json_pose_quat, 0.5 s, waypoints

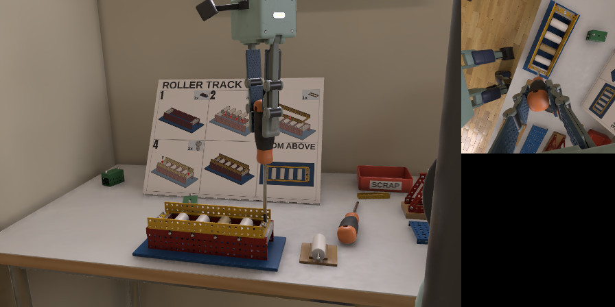R 392 97 232, 0 0 -100, 98 22 0, 31. Base. Camera -208 274 347, 95 -19 -26, -21 -98 -3
{"arm": {"position": [0.392, 0.097, 0.232], "rotation": [0.000, -0.625, -0.781, 0.003], "gripper": 0.031}, "base": [0.000, 0.000, 0.000]}

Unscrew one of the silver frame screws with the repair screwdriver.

{"arm": {"position": [0.393, 0.098, 0.232], "rotation": [0.001, -0.948, -0.317, 0.003], "gripper": 0.022}}
